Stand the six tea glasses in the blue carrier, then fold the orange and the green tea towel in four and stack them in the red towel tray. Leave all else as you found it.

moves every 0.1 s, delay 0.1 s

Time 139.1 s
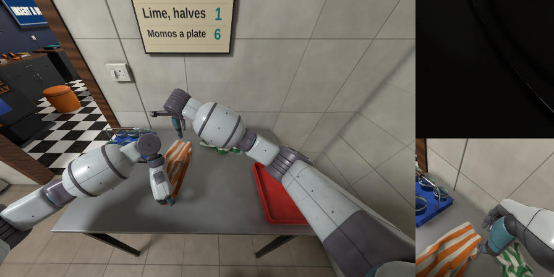C543 R463620394500600499491501600041t522527653i530589655m506587654e569599324 L455646315500600500450500586000t519454654i530438655m505440654e360605274 E500543

R480531518501520500500t500501500i500499500m500501500 L500500500
R480532518501520500500m500501500
R481532518501519499500
R482530518502518499500t500499500e460500498
R485524514502515500500e470493501
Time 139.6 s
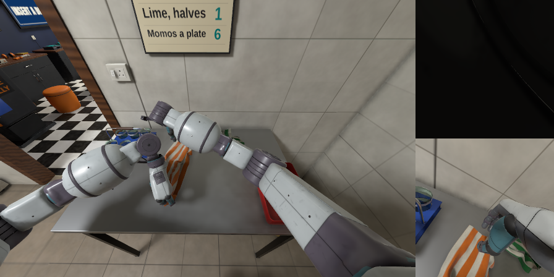C543 R453636404500600498526502597039t521528653i530588655m506588654e549603323 L455646314500600500450500586000t519454654i530438655m505440654e360605274 E500543

R489516510501511500500e481488505
R495508506501506500500e491491504
hold
hold
hold
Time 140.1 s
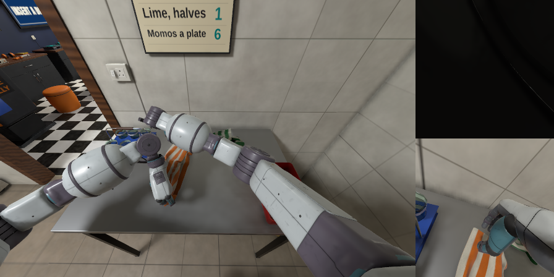C543 R449642407500600500539500592039t521528653i530588655m506588654e540599325 L455646315500600500450500586000t519454654i530438655m505440654e360605274 E500543

R500510500e502497502
R499519501e503493504
R499524502e503492505
R499523501e502493504
R500522500e501498502
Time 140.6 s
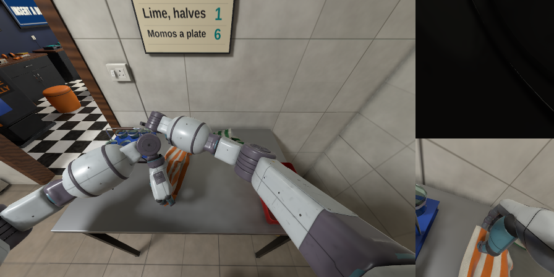C543 R449650408500600500539500592039t521528653i530588655m506588654e540597326 L455646315500600500450500586000t519454654i530438655m505440654e360605274 E500543

R500517500e501497501
R500511500e501498501
R500503500
hold
hold
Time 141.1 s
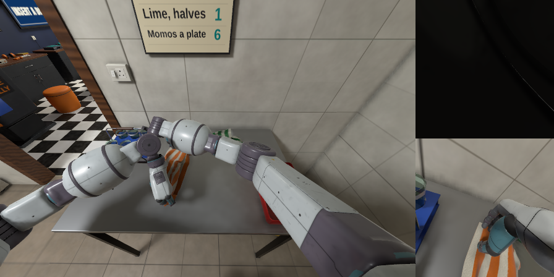C543 R449655408500600500539500592039t521529653i530588655m506588654e541596327 L455646315500600500450500586000t519454654i530438655m505440654e360605274 E500543

Rt500501500i500497500m500499500
Rt500504500i500494500m500495500
hold
Rt500504500i500494499m500495500
Rt500504500i500494500m500495500
Rt500504500i500495500m500495500
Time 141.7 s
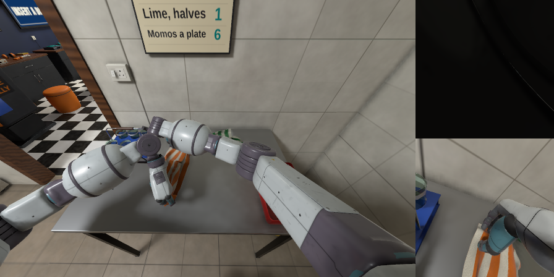C543 R449655408500600500539500592031t521531653i530582654m506582654e541596327 L455646315500600500450500586000t519454654i530438655m505440654e360605274 E500543

Rt500504500i500495500m500495500
Rt500505500i500494500m500495500
Rt500505500i500494500m500495500
Rt500506500i500494500m500495500
Rt500506500i500494500m500495500
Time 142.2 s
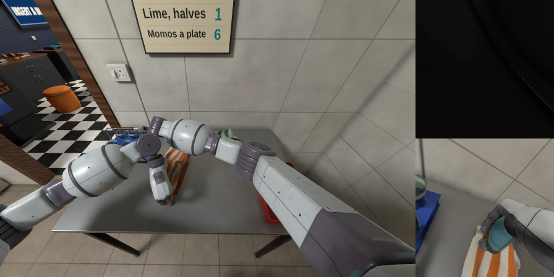C543 R449655408500600500539500592019t521535654i530574655m506575654e541596327 L455646315500600500450500586000t519454654i530438655m505440654e360605274 E500543

Rt500507500i500494500m500495500
Rt501507500i500494500m500495500
Rt501505499i500493499m500495500
Rt501502499i500493499m500495500
Ri500494499m500494500
